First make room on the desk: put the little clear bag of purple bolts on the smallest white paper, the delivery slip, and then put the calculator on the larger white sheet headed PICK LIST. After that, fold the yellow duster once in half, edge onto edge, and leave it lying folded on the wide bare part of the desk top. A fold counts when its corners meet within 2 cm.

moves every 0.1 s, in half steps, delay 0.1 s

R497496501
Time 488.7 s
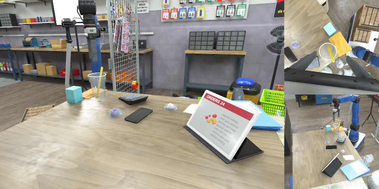C519 R429536522500600500461500592128

R501498494500502500500
R509500482501508498500
R523504460502516496500
R536508435501526494500
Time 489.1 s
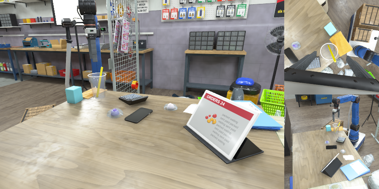C519 R432537518501600501466500594128

R547514414502532492500
R554516400502538492500
R559516391501542489500
R563516388498544490500
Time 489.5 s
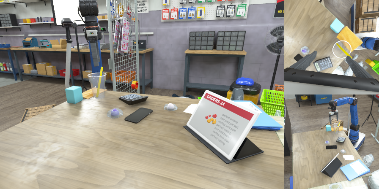C519 R443540499506600501491499600128

R563516388498542490500
R563516388498542490500
R560522389498544487500
R559528391497544489472
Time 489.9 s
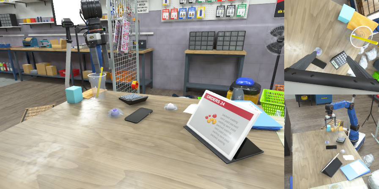C519 R456545476512599498521499598128

R551550402495546488500
R541578420494546490500
R530596441494544490500
R524602454493542492500
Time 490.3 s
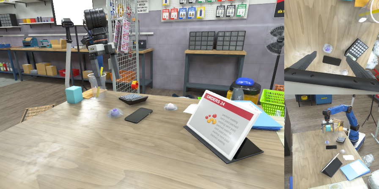C519 R465559459517598491551499586110

R517598464493538492500
R514588469492534494500
R510570476494526495500
R508548484496518495500
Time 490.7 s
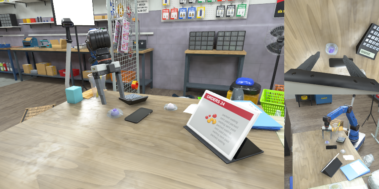C519 R468578451518597483570500572100

R503526490496510498500
R500508496498504499500
hold
hold
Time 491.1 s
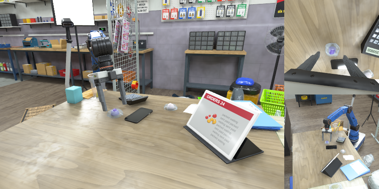C519 R469582450518597481573500568100

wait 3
R496494503
R495492502
R495492502
hold
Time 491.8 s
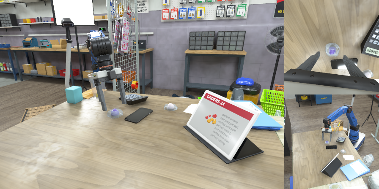C519 R469581450518597481573500568100

hold
R495506504500496500500
R492518507500490500500
R492534507
R494544503500496500500
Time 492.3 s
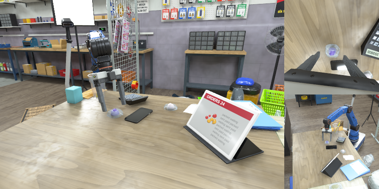C519 R468584451518597482570500571100

R496542503
R497530501
R497512501
hold
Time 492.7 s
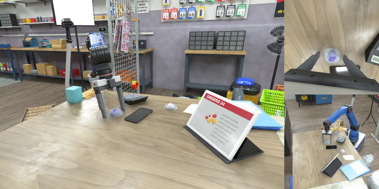C519 R468592451519597482570500572100

hold
R497498501500500500460
R497498501500500500460
R497498501500500500460
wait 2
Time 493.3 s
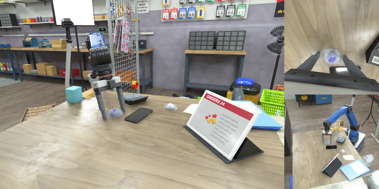C519 R467593451518597482570500572076

R497498501500500500460
R498498499498500499490
R497498501500500500490
R497498501500500500490
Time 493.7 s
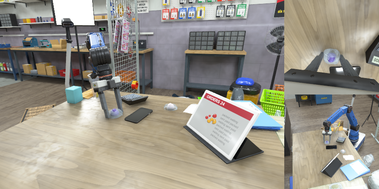C519 R467593451519597482570500572069

hold
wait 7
R500482500
R504462502
R510438503
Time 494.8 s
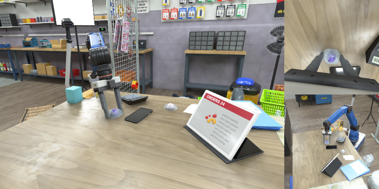C519 R468591451519597482570500572069

R520426506
R545432508
R574448514499500497500
R601474519497498496500
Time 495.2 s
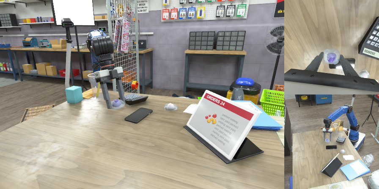C519 R474578452518597482570500572069

R617490522
R626500523497500496500
R626502523497500496500
R625500524496500495500
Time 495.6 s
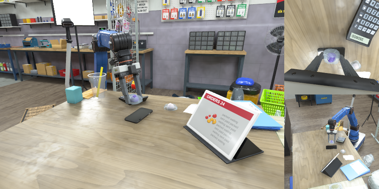C519 R498577456520596480570500572069

R626500523497500494500
R626500523
R626500523498500495500
R626500523496500495500
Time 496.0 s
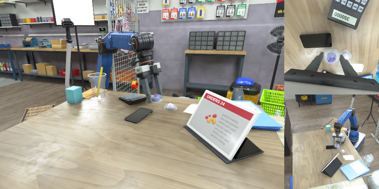C519 R524578460522595479570500572069

R624500522
R624500522497500496500
R623502523498500495500
R617500522496498495500
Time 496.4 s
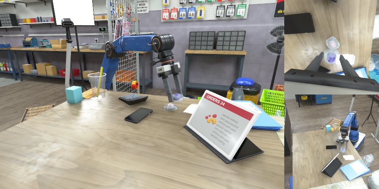C519 R550579465523594477570500572069

R607500520
R582498516497500496500
R553498512
R522492505
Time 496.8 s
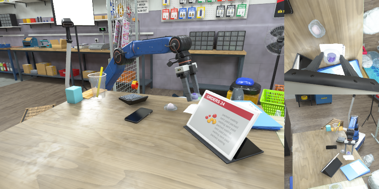C519 R569580468525594475570501572069

hold
hold
R497496501
hold
R496500500502500501500
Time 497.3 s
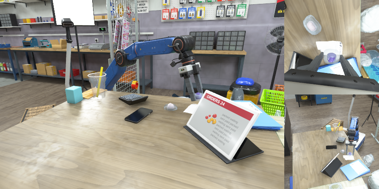C519 R572580468526593475570500572069

R493508496504500502500
R488522492506500505500
R485532490509500509500
R487534491509500509500
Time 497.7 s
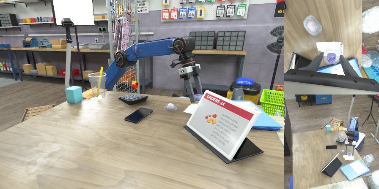C519 R570584467523595478570500572069

R489530494
R495524497
R496518500
R497514501500500500522
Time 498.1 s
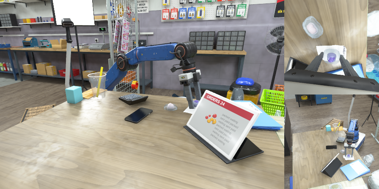C519 R569590466520596481570500572069

hold
R497496501
hold
hold
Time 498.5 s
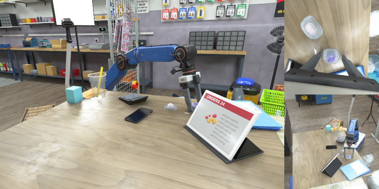C519 R569592466520596481570500572091

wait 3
R494482503498500499500
R490464506497500496500
R482438513496500495500
R471430521494500495537
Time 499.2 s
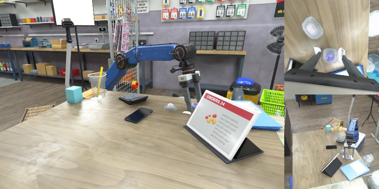C519 R568588466521596480570500572091

R448434531493502492500
R420450537493504492500
R399466542493506492500
R388476546491506491500
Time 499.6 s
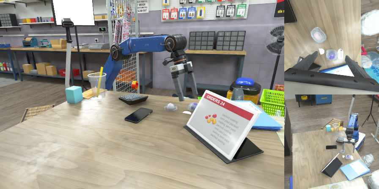C519 R556578473525593475571500571128

R380480548491506491500
R379480550490506493500
R380482548492508494500
R380480548492508494500
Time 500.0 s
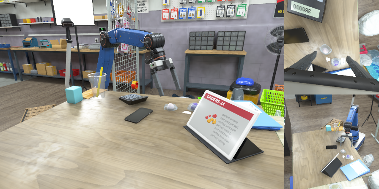C519 R533575482530590467574500567128

R379480547492508494500
R379480550492506494500
R383488547492508494500
R387498545492508494500
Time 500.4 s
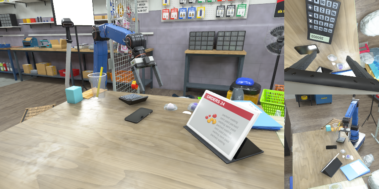C519 R509572492533586460577500564128

R401516539492506494500
R415530533493506496500
R442534524495504497500
R460526515496504498500
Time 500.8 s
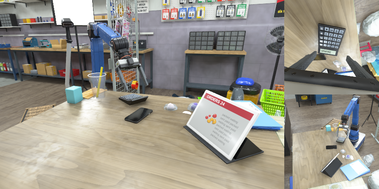C519 R491577500535582454580500560128

R480514508
hold
hold
hold
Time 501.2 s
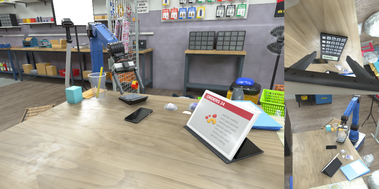C519 R487580501535581453581500559128

R497506496487500491500
R496518491476502481500
R493532492476504481500
R493544492484504487500
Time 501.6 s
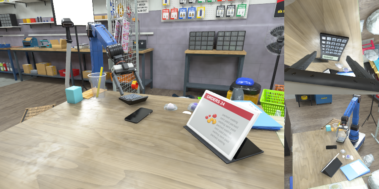C519 R487582500540573445581500559128

R495544497491502495500
R496534500
R499516502498500499500
hold
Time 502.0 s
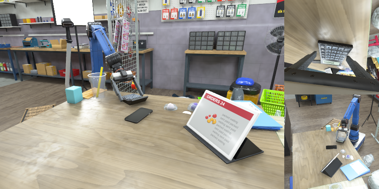C519 R487591499542568440582500558128

hold
R497496501500500500460
R497496501500500500460
R497496501500500500460
hold
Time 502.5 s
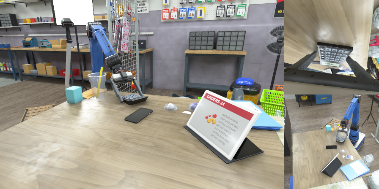C519 R487591499542568440582500558128

R497496501500500500460
R499496502500500500490
R499496502500500500490
R497496501500500500490
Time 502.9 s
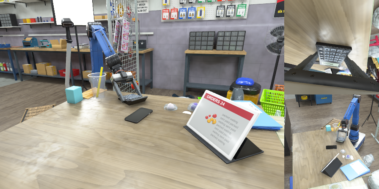C519 R487591499542568440582500558109

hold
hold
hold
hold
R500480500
